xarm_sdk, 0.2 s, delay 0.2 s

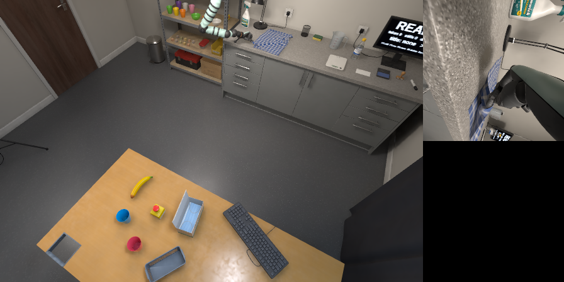R 260 213 106, 87 11 -47, -13 99 0, 0, tips 8 52 122, 19 35 119, 5 47 63, -12 43 56, -28 40 51. Base. Camera 1042 -2018 1442, -30 51 -80, 87 50 0
arm.set_servo_cartesian([260.1, 213.1, 106.4, -179.5, 61.8, -172.1])
arm.set_gripper_position(0)
arm.move_thumb(8.3, 52.2, 121.6)
arm.move_index(19.4, 34.7, 118.7)
arm.move_middle(5.0, 47.0, 62.8)
arm.move_ring(-11.8, 43.0, 55.9)
arm.move_little(-27.7, 39.9, 50.6)
base.move(0.0, 0.0, 0.0)

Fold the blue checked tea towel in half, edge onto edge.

arm.set_servo_cartesian([254.7, 203.4, 94.4, -180.1, 61.2, -174.4])
arm.set_gripper_position(1)
arm.move_thumb(17.1, 65.4, 115.8)
arm.move_index(19.0, 28.9, 115.6)
arm.move_middle(5.0, 44.6, 63.3)
arm.move_ring(-11.6, 42.2, 55.6)
arm.move_little(-27.5, 40.0, 50.6)
base.move(0.2, 0.2, 0.0)
